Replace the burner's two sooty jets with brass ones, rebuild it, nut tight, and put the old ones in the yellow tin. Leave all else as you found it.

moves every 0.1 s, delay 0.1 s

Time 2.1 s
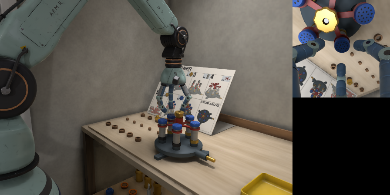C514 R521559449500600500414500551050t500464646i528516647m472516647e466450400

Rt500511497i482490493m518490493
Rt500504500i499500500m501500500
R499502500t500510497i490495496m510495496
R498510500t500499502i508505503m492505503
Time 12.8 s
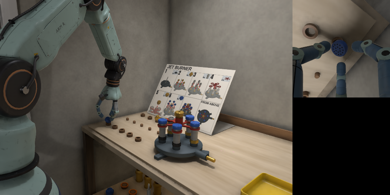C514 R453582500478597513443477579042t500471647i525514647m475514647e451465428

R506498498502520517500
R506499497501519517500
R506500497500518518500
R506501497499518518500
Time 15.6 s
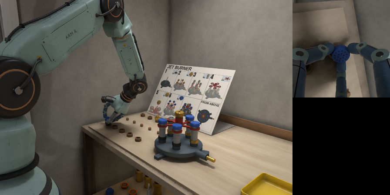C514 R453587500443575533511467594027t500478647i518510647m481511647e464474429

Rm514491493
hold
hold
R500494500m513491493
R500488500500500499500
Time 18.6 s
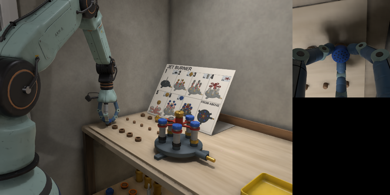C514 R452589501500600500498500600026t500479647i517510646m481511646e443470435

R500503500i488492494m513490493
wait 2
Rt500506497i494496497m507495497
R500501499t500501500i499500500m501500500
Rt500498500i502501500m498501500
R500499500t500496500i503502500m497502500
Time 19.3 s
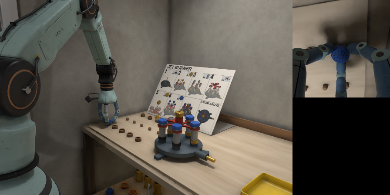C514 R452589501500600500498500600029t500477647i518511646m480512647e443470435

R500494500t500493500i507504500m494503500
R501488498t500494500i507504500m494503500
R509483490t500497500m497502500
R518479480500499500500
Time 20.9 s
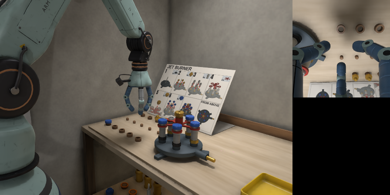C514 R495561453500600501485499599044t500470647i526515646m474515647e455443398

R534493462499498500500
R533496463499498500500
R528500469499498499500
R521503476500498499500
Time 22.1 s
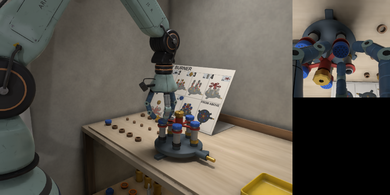C514 R512564434500600500480500598039t500473646i524514646m477513646e461444393

Rt500503499i497498499m504498499
R500502500t500499500i501500500m499500500
Ri500500501m499500501
Rt500503501i497499501m503498501
hold
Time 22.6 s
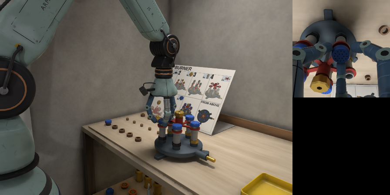C514 R512566434500600500480500598037t500474646i523513646m477513647e462445393

Rt500504500i496497500m505498500
Rt500505500i496497500m505497500
Rt500501500i496497500m501500500
Rt500503498i496498498m505497497
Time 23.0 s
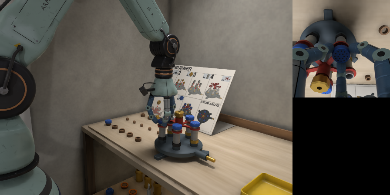C514 R512566434500600500480500598029t500478647i520511647m481511648e462445393

Rt500508496i491495495m510494494
Rt500509496i490495494m511493494
Ri491495495m510494495
Ri491495496m510494496
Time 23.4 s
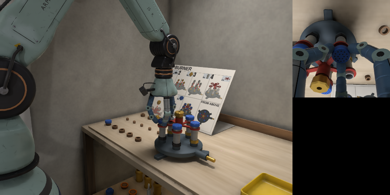C514 R512566434500600500480500598027t500478646i518511646m482511646e462445393

hold
hold
R500491500
R499483502
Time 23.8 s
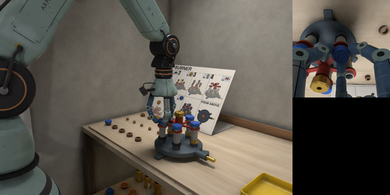C514 R512565434500600500480500598027t500478646i518511646m482511647e461444393

R490485511
R480493522
R473501531
R470508535t500509496i489494495m512492494
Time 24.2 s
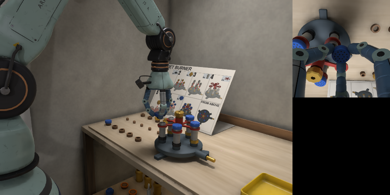C514 R506560440500600500480500598027t500478646i518511646m482511647e457443394

R468512535t500511496i488493494m513491493
R468514535i487493494m514491493
R469515534500499500500
R469517534
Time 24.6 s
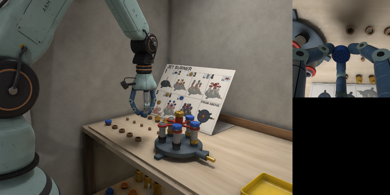C514 R492566456500600500480500598026t500478646i518511646m482510647e455446403

R469517535
R470518534
R469519534
R470519534
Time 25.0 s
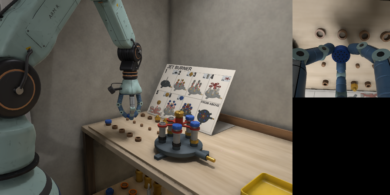C514 R478574471500600500480501598026t500478646i518511646m482510647e453453415

R471518533
R471519532
R475517527
R481512520
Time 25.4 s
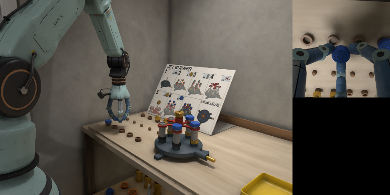C514 R465582485500600499480501598026t500478646i518511646m482510647e449461426

R490506511
hold
hold
hold
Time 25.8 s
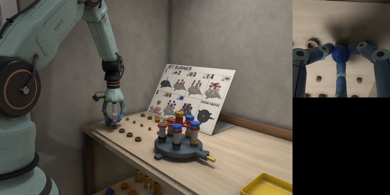C514 R461585489500600500480500598026t500478646i518511646m482510647e448462428

hold
R501502500500499500500
R501503500t500511495i489492495
R500504500
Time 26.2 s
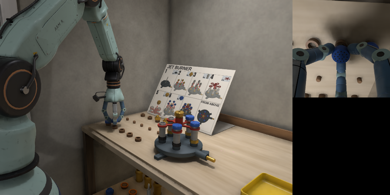C514 R461585489500600500479500598026t500478646i518511646m482510647e448463428

R500505500
R500505500
R500505500
R500505500
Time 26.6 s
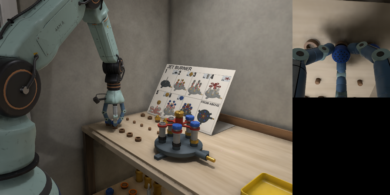C514 R461587489500600500479500598026t500479646i518510646m482511647e448464429

R500505500i487493494m513490493
R500505500
R500505500
hold
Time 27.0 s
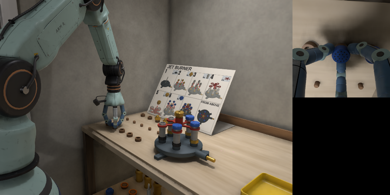C514 R461590489500600500479500598026t500478646i518511646m482510646e449465430

hold
Rt500508497i491495496m510493495
R500500500t500503499i497498499m504498499
Rt500499500i501501500m499500500
R500498500t500497500i503502500m497501500
R500493500t500495500i504502500m496502500
R502488499t500493500i506503500m494504500
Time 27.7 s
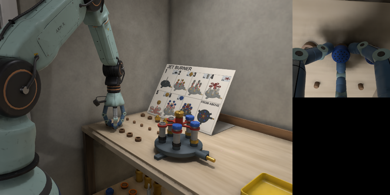C514 R461589489500600500479500598032t500476647i520512646m479511647e449464429

R511482493t500496500
R522477486m497502500
R531474481
R537473478
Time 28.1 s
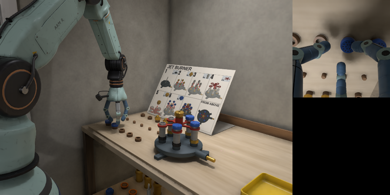C514 R468580485500600500479500598043t500471647i525515646m474515647e451458422

R540474476
R540475476
R540477476
R541477475499499500500
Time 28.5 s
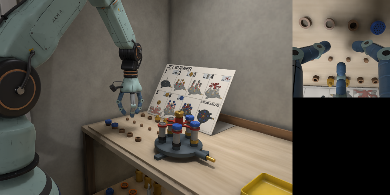C514 R485569475500600501479499598043t500471647i526515646m474515647e456452412

R541479475
R542481475
R543483475
R543485474
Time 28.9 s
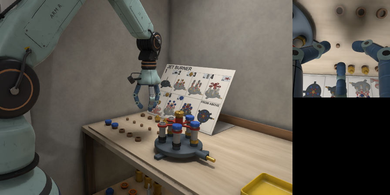C514 R504560464500600500478500598043t500471647i526515646m474515647e461450405

R544488474500499500500
R544492473
R544498473
R543503474
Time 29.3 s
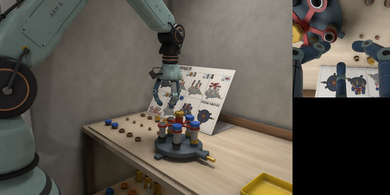C514 R523555452499600500477500597043t500471647i526515646m474515647e469452401

R535510479
R526514485500500499500
R513510493
hold
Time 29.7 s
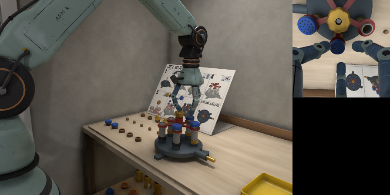C514 R537560444499600500477500597043t500471647i526515646m474515647e475456400

hold
R499500500
R500501500
R499506500
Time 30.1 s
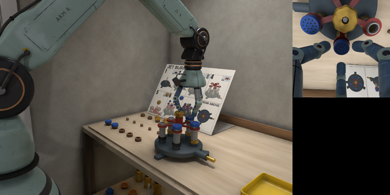C514 R538560444500600500477500597043t500471647i526515646m474515647e475456400

R499511500m501500500
R499513500t500504499i496497499m506497498
R499512500t500503500i497499500m503499500
R499507500t500504499i495497499m505497498
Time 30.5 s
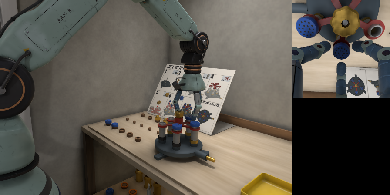C514 R537564444500600500477500597038t500473646i524514646m477513646e477458401

Rt500499500i501501500m499500500
Rt500499501i501500501
Rt500503501i497498501m502499501
Ri497498501
Rt500506500i495497500
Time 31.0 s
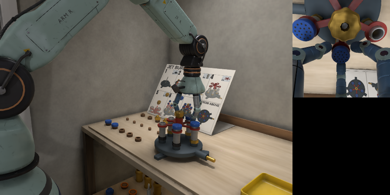C514 R537566444500600500477500597034t500475647i521512647m478512646e477458401

Rt500506500i495497500m504498500
Rt500501500i495497500m500499500
Rt500503498i496498498m504497498
Rt500508496i491495495m509494496
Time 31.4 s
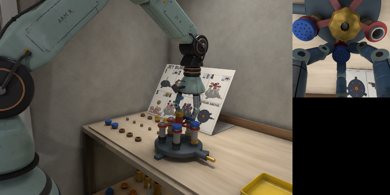C514 R537565444500600500477500597029t500478648i518511648m479512647e477458401

Rt500512494i487492492m514492493
Rt500512495i487492493m515492493
hold
hold
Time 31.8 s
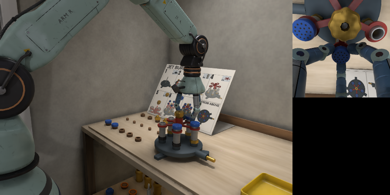C514 R537566444500600500477500597026t500479646i517510646m481511646e477458401

R501491500
R499482501
R489478506
R477479512
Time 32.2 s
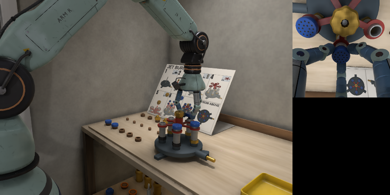C514 R536561444500600500477500597026t500479646i517510646m481511646e474455400

R465489518
R458501522
R456509523
R456514522
